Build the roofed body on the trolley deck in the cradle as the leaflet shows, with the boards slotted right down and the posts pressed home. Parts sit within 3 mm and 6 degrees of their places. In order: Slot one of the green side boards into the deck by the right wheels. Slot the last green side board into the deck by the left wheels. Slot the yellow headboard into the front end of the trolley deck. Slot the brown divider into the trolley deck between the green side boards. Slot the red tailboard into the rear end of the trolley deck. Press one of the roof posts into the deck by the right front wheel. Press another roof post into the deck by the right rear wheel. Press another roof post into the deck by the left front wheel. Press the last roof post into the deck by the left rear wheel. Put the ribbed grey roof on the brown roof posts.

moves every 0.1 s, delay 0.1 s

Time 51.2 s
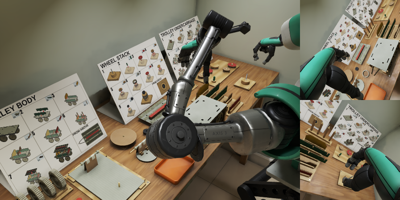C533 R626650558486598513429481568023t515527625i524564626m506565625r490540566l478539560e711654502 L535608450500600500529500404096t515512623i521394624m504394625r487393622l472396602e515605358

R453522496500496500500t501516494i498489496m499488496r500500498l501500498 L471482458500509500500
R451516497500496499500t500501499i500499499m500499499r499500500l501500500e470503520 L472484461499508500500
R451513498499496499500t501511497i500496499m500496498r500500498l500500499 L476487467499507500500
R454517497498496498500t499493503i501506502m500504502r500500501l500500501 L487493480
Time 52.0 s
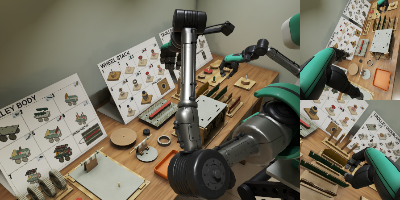C533 R590669555489599508421486560005t516538622i523558624m506558624r490540565l479539559e689659512 L521599429500600500514500401096t515512623i521394624m504394625r487393622l472396602e525607344

R498529500500500500500i501505502
R500515500
hold
hold
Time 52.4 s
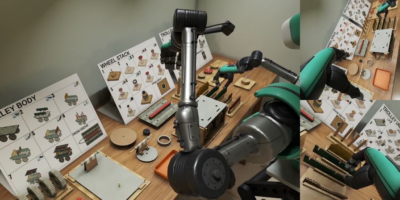C533 R588681555489599508421486559015t515532624i524561626m506562625r490540566l478539560e689662508 L521599429500600500515500401096t515512623i521394624m504394625r487393622l472396602e524607344

hold
R500500500
hold
R500505501
R499513501
R499519501
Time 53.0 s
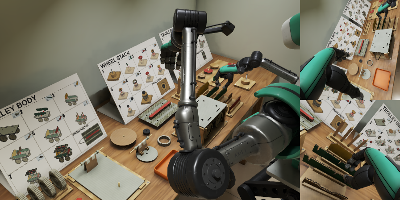C533 R588682555489599508421486559015t515532624i524561626m506562625r490540566l478539560e689663508 L521599429500600500515500401096t515512623i521394624m504394625r487393622l472396602e524607344

R501520500
R501517500
R500512500
R500507500
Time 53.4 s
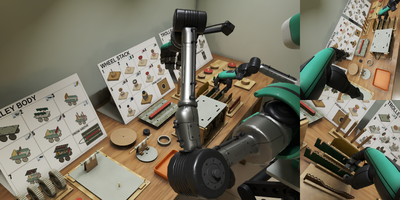C533 R588690555489599508421486559015t515532624i524561626m506562625r490540566l478539560e690664506 L521599429500600500515500401096t515512623i521394624m504394625r487393622l472396602e524607344

hold
hold
Ri500499500m500499500
Rt500504500i500494500m500495500
hold
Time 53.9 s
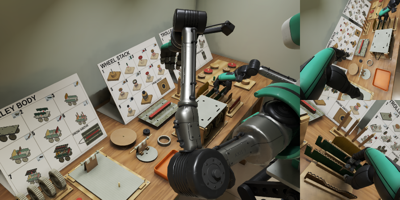C533 R588692555489599508421486559015t515532624i524561626m506562625r490540566l478539560e690665505 L521599429500600500515500401096t515512623i521394624m504394625r487393622l472396602e524607344

Rt500504500i500494500m500495500
Rt500504500i500494500m500495500
Rt500504500i500495500m500495500
Rt500504500i500496499m500495500
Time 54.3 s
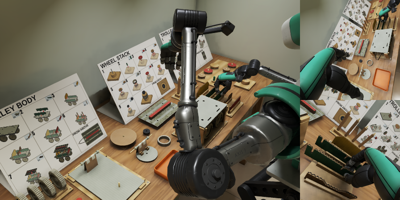C533 R588692555489599508421486559003t515536624i524554626m506555626r490540566l478539560e690665505 L521599429500600500515500401096t515512623i521394624m504394625r487393622l472396602e524607344

R500494500t500502499m500499499
R500485500t500507497i499496498m500498498r500500497l501500498
R500474500m500499498
R501465500t501508498i499495499m500497499r500500497l501500497
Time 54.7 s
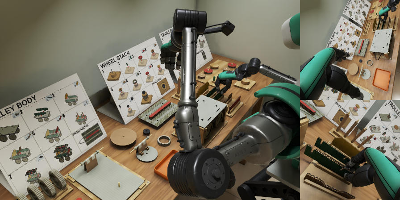C533 R588687555489599508421486560001t515537624i524552626m506553625r490540565l479539559e689663507 L521599429500600500515500401096t515512623i521394624m504394625r487393622l472396602e524607344

R500456500r500500497l501500497
R499450499r500500497
R491456490499500498500t501507498r500500497l500500498
R478469477497500496500
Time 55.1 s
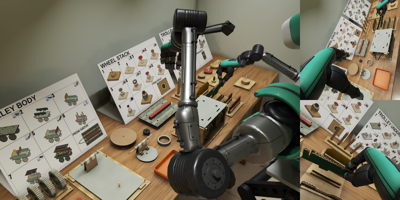C533 R588670555488599509421486559000t515537624i524551626m507553625r490540562l479539556e687660512 L521599429500600500515500401096t515512623i521394624m504394625r487393622l472396602e524607344

R468483468496500495500r500501498l500501498
R464493463496500495500
R463498460496500495500
R463498460496499494500r499501499l500501499
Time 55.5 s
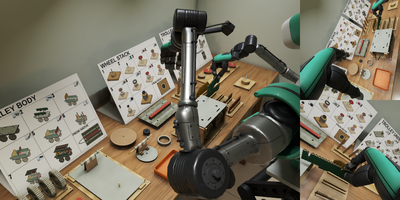C533 R574662540496600503420495560000t515537624i524551626m507553626r490541559l479540553e665658516 L521599429500600500515500401096t515512623i521394624m504394625r487393622l472396602e524607344

R463497460496499494500
R463497460496500495500
R464499461496500496500
R465500462496500496500e460491492
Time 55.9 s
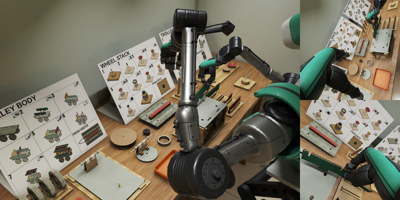C533 R560661524504600497420505560000t515537624i524551626m507553626r490541558l478541553e650657514 L521599429500600500515500401096t515512623i521394624m504394625r487393622l472396602e524607344

R473504470497500497500e474488498
R484510482e491490503
R493511492e501494504
R499509498e505497505
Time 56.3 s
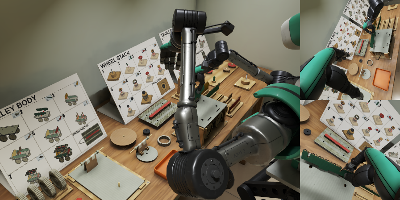C533 R548664511509599494420511560000t515537624i524551626m507553626r490541558l478541553e638652513 L521599429500600500515500401096t515512623i521394624m504394625r487393622l472396602e524607344

R501505500e504498504
hold
R500500500
R500500500t502508498
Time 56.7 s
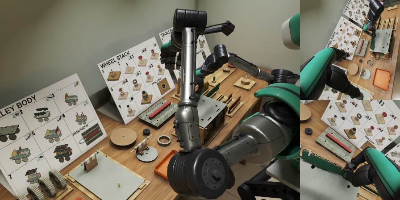C533 R548666510508599493420511559000t515537624i524551626m507553626r490541558l478541553e639652514 L521599429500600500515500401096t515512623i521394624m504394625r487393622l472396602e524608344

hold
R500500501500504501500
R499500502500510501500
R499500501500509501500
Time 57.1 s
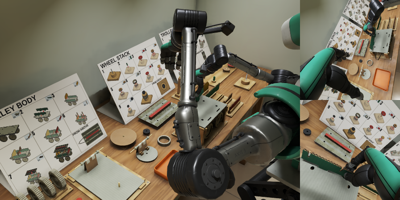C533 R548666511507599493423510563000t515537625i524551626m507553626r490541558l478541553e639652514 L521599429500600500515500401096t515512623i521394624m504394625r487393622l472396602e524608344

R500500500501504501500
hold
hold
R500500500
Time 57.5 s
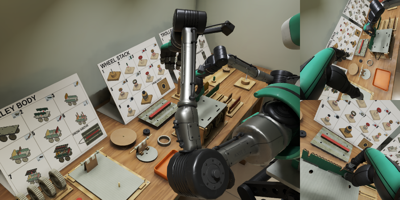C533 R548666511506600493427509568000t515537625i524551626m507553626r490541558l478541553e639652513 L521599429500600500515500401096t515512623i521394624m504394625r487393622l472396602e524608344

R500503500499500499500
R500505500
R500504501
R499502502
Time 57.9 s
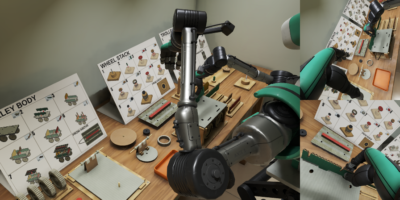C533 R548668511507599492427510568000t515537625i524551626m507553626r490541558l478541553e639653513 L521599429500600500515500401096t515512623i521394624m504394625r487393622l472396602e524608344

R498501503
R496501503
R495501503
R497501503501500501500
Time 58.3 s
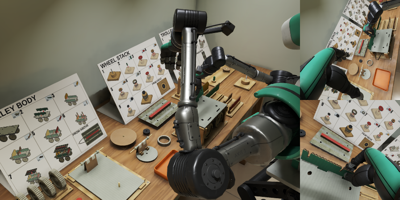C533 R547668512507599492427510568000t515537625i524551626m507553626r490541558l478541553e638652513 L521599429500600500515500401096t515512623i521394624m504394625r487393622l472396602e524608344

R501500499503500504500
R506501495506500508500
R509502494508500510500
R509502494507500510500
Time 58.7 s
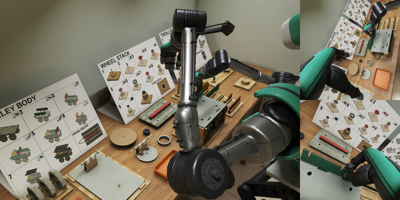C533 R547668511499600499427500568000t515537625i524551626m507553626r490541558l478541553e641654513 L521599429500600500515500401096t515512623i521394624m504394625r487393622l472396602e524608344

R506503496505500507500
R502504498
R501504499501500501500
R500504500
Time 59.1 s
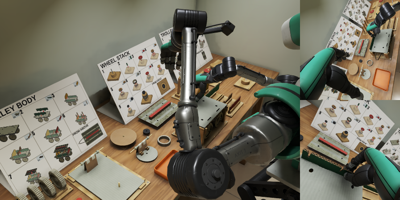C533 R549670510490599505427489568000t515537625i524551626m507553626r490541558l478541553e648658513 L521599429500600500515500401096t515512623i521394624m504394625r487393622l472396602e524608344

hold
hold
hold
hold
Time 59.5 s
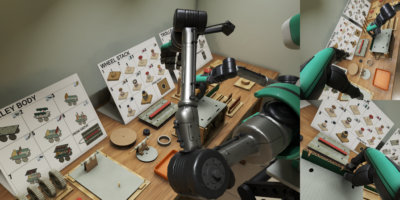C533 R549670510489599505427489567000t516537625i524551626m507553626r490541558l478541553e648658513 L521599429500600500515500401096t515512623i521394624m504394625r487393622l472396602e524608344

Rt501504499i499498499m500498499
Rt500501500i500501500m500500501
Rt500499500m500501500
Rt500499500i501504501m500502500
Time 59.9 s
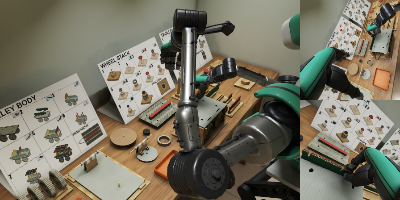C533 R549670510489599505427489567001t515536625i524550626m507553626r490541558l478541553e648658513 L521599429500600500515500401096t515512623i521394624m504394625r487393622l472396602e524608344

Rt500498500i501507502m500503500
Rt500498500m500504500
Rt500494499i500513499m500507500r500500502l500499502
Rt500496499i499507498r500499504l500498503
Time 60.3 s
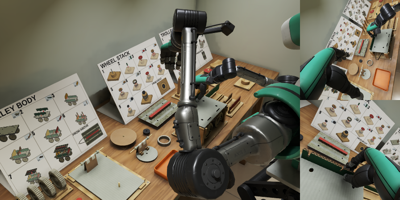C533 R549671510490599505427489568010t515532625i525557627m507558626r490541559l478541553e648658513 L521599429500600500515500401096t515512623i521394624m504394625r487393622l472396602e524608344

Rt500499499r500500504l500499502
Rr500500504l500500502
R500492500l501500502
R500478500r500500502
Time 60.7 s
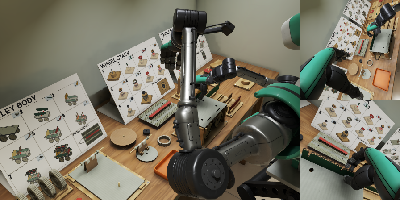C533 R549671510490599505427489568016t515531624i524562625m507562626r490541563l478540556e648658513 L521599429500600500515500401096t515512623i521394624m504394625r487393622l472396602e524608344

R504471506r500500502l501500502
R512475519500499500500
R520484531501498500500l500500502e522490514
R525493538501497500500r500499501
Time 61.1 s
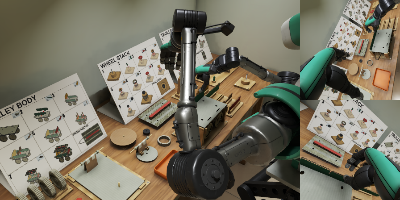C533 R552660516490599505426489567016t515531624i524562625m507562626r490541565l479540558e648655515 L521599429500600500515500401096t515512623i521394624m504394625r487393622l472396602e524608344

R527500543501497500500
R527503544501497500500
R526505543501497500500
R525510543501497500500
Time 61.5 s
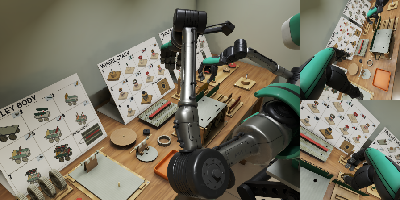C533 R565660537489599507423488562016t515531624i524562625m507562626r490540566l478540559e666652521 L521599429500600500515500401096t515512623i521394624m504394625r487393622l472396602e524607344

R524517542501498500500
R524522540501499500500
R522527536501499501500
R519529532501499501500e523498496
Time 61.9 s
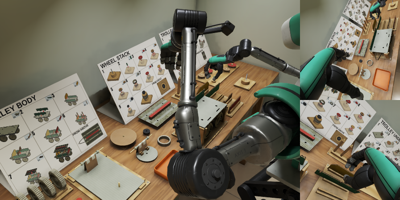C533 R574668553489599507421487560016t515531624i524562625m507562626r490540566l478540559e676651520 L521599429500600500515500401096t515512623i521394624m504394625r487393622l472396602e524607344

R515528524501499500500
R509526513
R503519505
R501508501
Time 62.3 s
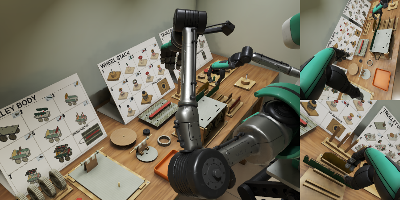C533 R579681561489599508421486559016t515531624i524562625m507562626r490540566l478540559e684652518 L521599429500600500515500401096t515512623i521394624m504394625r487393622l472396602e524607344

hold
R500500499
hold
R500505500
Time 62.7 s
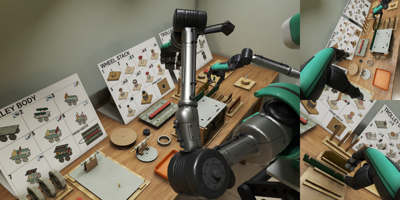C533 R579681561489599508421486559016t515531624i524562625m507562626r490540566l478540559e684652518 L521599429500600500515500401096t515512623i521394624m504394625r487393622l472396602e524607344

R500512501
R500518501
R499519500
R500517500
